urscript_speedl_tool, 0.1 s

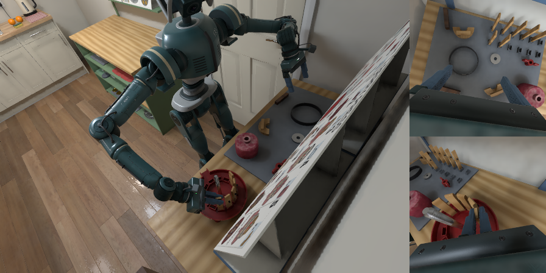R -68 739 309, 79 61 3, 3 0 -100, 9. L 320 637 786, 30 91 -30, -70 0 -71, 110. Base. Camera 1701, -13 76 63, 99 16 0

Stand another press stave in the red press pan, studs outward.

speedl(in_tool([-0.010, -0.001, 0.007, 0.00, 0.00, 0.00]), a=5) # right
rq_move(255) # right
speedl(in_tool([0.000, 0.000, 0.000, 0.00, 0.00, 0.00]), a=5) # left
rq_move(0) # left
set_base([0.000, 0.000, 0.00])
